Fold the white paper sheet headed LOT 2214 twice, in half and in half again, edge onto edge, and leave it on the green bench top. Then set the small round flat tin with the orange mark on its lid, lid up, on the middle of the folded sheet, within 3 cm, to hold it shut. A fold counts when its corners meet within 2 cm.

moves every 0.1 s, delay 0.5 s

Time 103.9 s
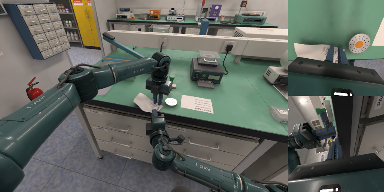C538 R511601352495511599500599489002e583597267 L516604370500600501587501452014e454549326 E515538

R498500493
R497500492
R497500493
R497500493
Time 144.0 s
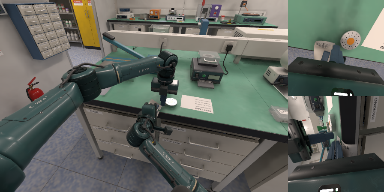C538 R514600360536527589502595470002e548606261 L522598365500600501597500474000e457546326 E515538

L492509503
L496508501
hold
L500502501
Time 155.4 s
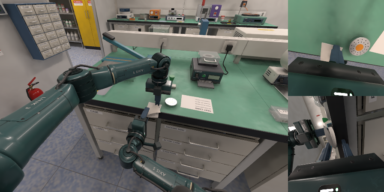C538 R503604353531500595500600500036e551605263 L516604368500600501597500474000e453549326 E515538

R516493491498497495500
R511495497
hold
R501500501500500499500
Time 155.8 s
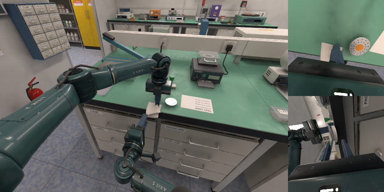C538 R502602341529500596503600499036e555609258 L516604368500600501597500474000e453549326 E515538

hold
hold
R504499503500493502500
R509496504500486503500
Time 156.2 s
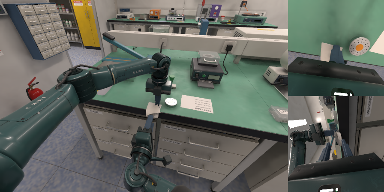C538 R507600338526501597507600497036e562609257 L516604368500600501597500474000e453549326 E515538

R514494505500479504500
R514493507500474505500
R512493513500477505500
R507495518500484504500
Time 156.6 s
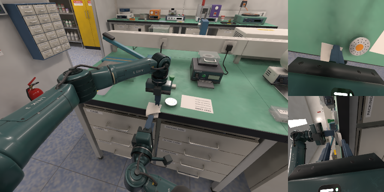C538 R508599339522501598507600498036e566609257 L516604368500600501597500474000e453549326 E515538

R502498518500492502500
R499499515e502493510
R497498514
R498498515
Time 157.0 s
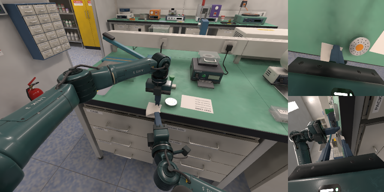C538 R513596342488501599501600499036e588602256 L516604368500600501597500474000e453549327 E515538

R498498514
R498498513
R499500508
hold
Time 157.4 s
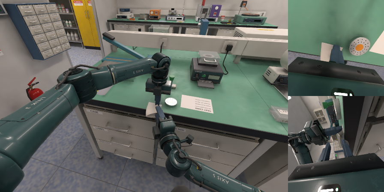C538 R513595349481500598499600500036e590599260 L516604368500600501597500474000e453549326 E515538

R500502502
hold
hold
R501501499
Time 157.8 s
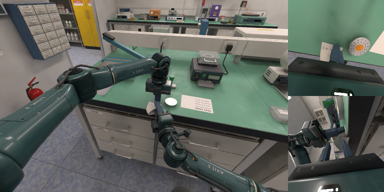C538 R512594353481500598499600500036e588598262 L516604368500600501597500474000e453549327 E515538

R501499495
R501497495
R501495497
R501495500
R500496502
R500498502
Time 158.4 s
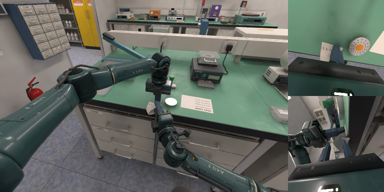C538 R513593352481500598500600499036e589598262 L516604368500600501597500474000e453549326 E515538

hold
hold
R501503502493502493484
R501505504485505486500
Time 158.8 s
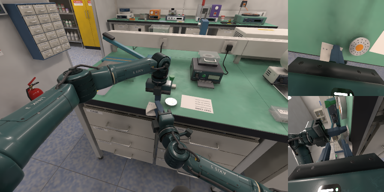C538 R513591352481501598500600499036e589597262 L516604368500600501597500474000e453549326 E515538

R500506505481505484500
R499507506482503486500
R500506506488502491500
R500504506
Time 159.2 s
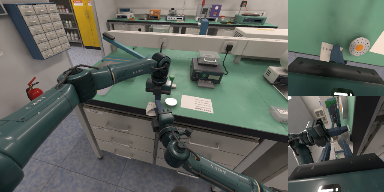C538 R513591352483505598504600495035e589596264 L516604368500600501597500474000e453549326 E515538

hold
R500501502
R500501501
hold
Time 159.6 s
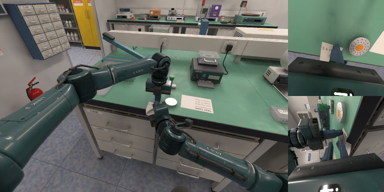C538 R513594354492532595523593471020e586590272 L516604368500600501597500474000e453549326 E515538

R500501501500500500480
hold
hold
hold
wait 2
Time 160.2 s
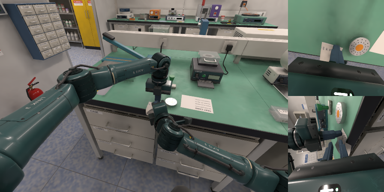C538 R513594355492532595523593471020e586590273 L516604368500600501597500474000e453549326 E515538

R500501500
R499501497501504502500 L500510500
R497502494502509504500e486508500 L500511500
R495504492502513506500
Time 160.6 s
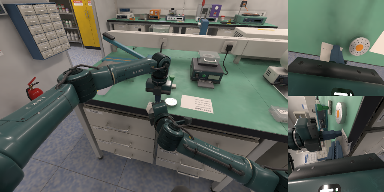C538 R513595355492532595523593471002e585590273 L516604368500600501597500474000e453549326 E515538

R495505492502516506500
R495507491503518506500
R495508491503518506500
R496508493503515506500
R496507494503511505500
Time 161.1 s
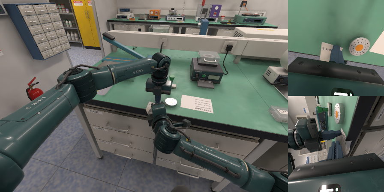C538 R512595353500529596517594471002e580593273 L516604368500600501597500474000e453549327 E515538

R497505496502506502500
R498504497501503501500
hold
hold
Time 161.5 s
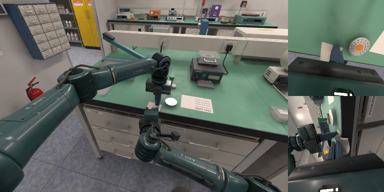C538 R511598349522527594501596473002e566598271 L516604368500600501597500474000e453549327 E515538

R499501500499499500500
hold
R498501499
R498502497501498500500
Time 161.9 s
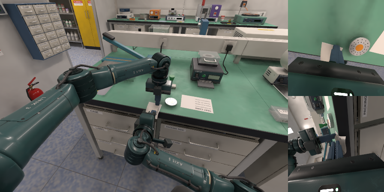C538 R510599348531524592495597476002e563599271 L516604368500600501597500474000e453549327 E515538

R498502496503497499500
R498502494
R498502494
R497502495
L499512502
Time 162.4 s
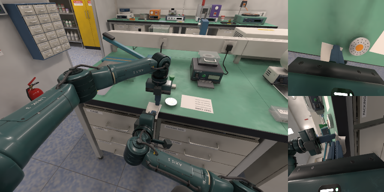C538 R510599348530523592496597477002e563599271 L516604368500600501597500474000e453549326 E515538

R497501496
hold
hold
R498500500 L499510502
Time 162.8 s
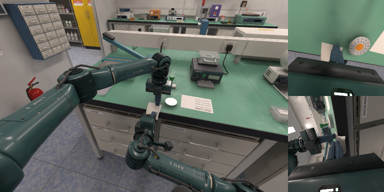C538 R510600347529521593497598479002e564600270 L516604368500600500597500474000e453549326 E515538

R499500503 L499509502
R500501505 L500509504
R500502508498500501500 L500509507
R500502511 L500509511
R501502513498500501500 L500509513
R501502513497499501500 L501509514
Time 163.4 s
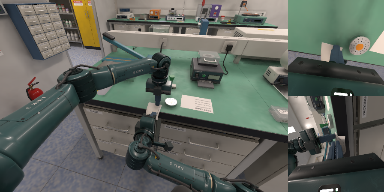C538 R510600347529521593497598479002e564600270 L516604368500600500597500474000e453549327 E515538

R501502512 L501509513
R501502510498500500500 L500509510
R500502507 L500508507
L500502504
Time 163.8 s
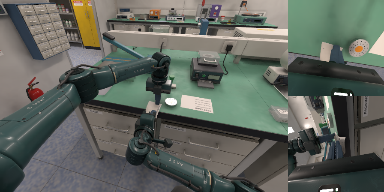C538 R510600351529523593496597477002e563599271 L516604371500600501597500474000e456549326 E515538

L499496502
L499487500
L499481496
L498482490
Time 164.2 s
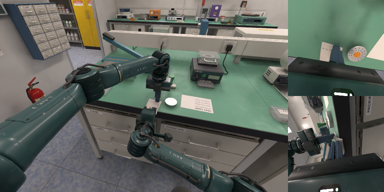C538 R511600355528526592496597474002e563598273 L516604375500600500596500474000e460548326 E515538

L496484486
L495489484
L496496485
L497500491
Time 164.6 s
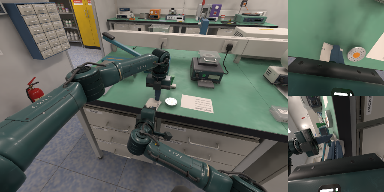C538 R511600355528526592496596474002e562597272 L516600375500600501597500474000e459546326 E515538

hold
hold
hold
hold
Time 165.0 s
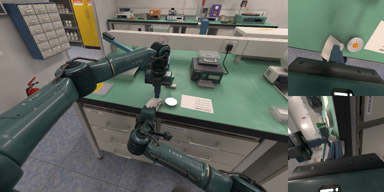C538 R511600355528526592496596474002e562598272 L515594369500600501597500474000e451544327 E515538

hold
hold
R500500499
hold
R500500500
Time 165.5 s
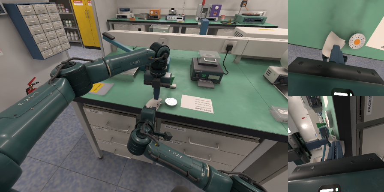C538 R511600355528526592496596474002e562598272 L514594368500600501597500474000e451544327 E515538

hold
L500500499
L498498494
L496498489
L496501490
L498505493
L499508497
L500509500
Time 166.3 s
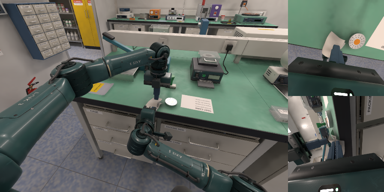C538 R511600355528526592496596474002e562598272 L514594367500600501597500474000e450544327 E515538

L502510503
L503511504
L502511504
L501510503
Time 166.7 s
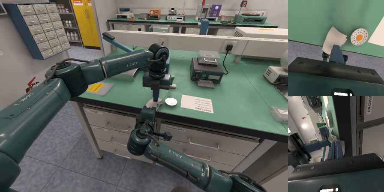C538 R511600355528526592496596474002e562598272 L513595363500600501597500474000e447546327 E515538

L501509502
L501508501
L501509501
L500509500
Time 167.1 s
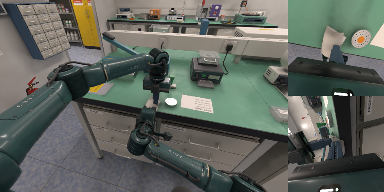C538 R511600355528526592496596474002e562598272 L513600365500600500597500474000e448548327 E515538

L500508500
hold
hold
R500499500500500501512
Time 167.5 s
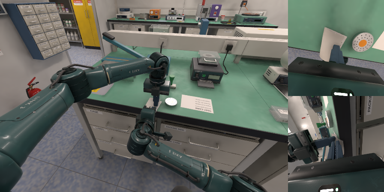C538 R511600355528526592496596474002e562598272 L514603365500600501597500474000e449549326 E515538

R500498500
R500497500501500500500e502497503 L500508500
R500497499502500499500
R499498496503500499500
R498498493504500499500
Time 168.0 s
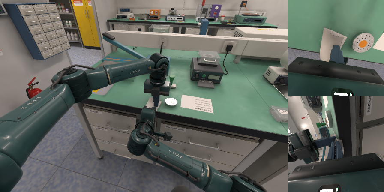C538 R511600355528526592496596474002e563598273 L514603366500600501597500474000e449549327 E515538

R496500489506500498500
R495501485508500497500
R494501483508500497500
R494501483508500498500
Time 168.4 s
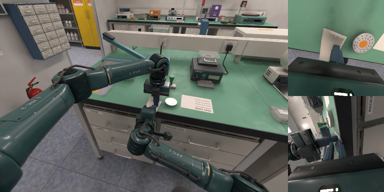C538 R510599354528524593496597476014e563597273 L514604366500600501597500474000e449549327 E515538

R495502486507500498500
R497502490505500498500
R498501496
hold
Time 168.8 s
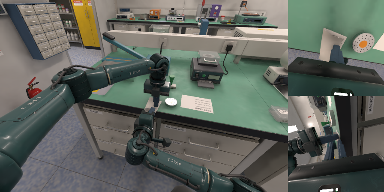C538 R509599348529514595499599486014e563599271 L514604366500600501597500474000e449549327 E515538

R500501501
hold
hold
hold
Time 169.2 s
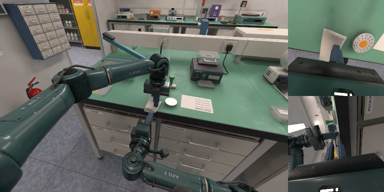C538 R507599343529504596502600495014e563601269 L514604366500600501597500474000e449549327 E515538

hold
R501501502
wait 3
R498500501499498490540 L498508502499503500500
R495500502497496478540 L495508504499506500500
R493500503495494467540e508487514 L491509506500508500500
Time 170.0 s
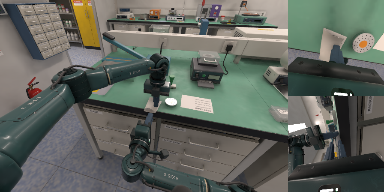C538 R507599343529504596502600495014e563601269 L514604366500600501597500474000e449549327 E515538

R492500503494492459537e511482517 L488509508500511500500
R491500503494491456500e512481516 L487509508500512500500
R491500503494491455500e511480516 L487509507500513500500
R491500502494492455500e510478517 L488509504499513501500
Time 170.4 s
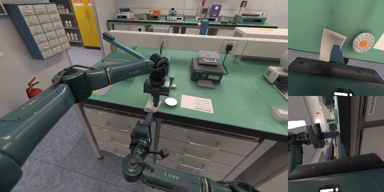C538 R505599343525501597525597493028e564600270 L513604367500600501595500468000e449549327 E515538

R491500503494492456500e509477517 L489509502499513501500
R491501504496492456500e507475517 L490509501500513500500
R491502504499492455500 L490509501500514500500
R491503505502492455500 L490509501500514501500
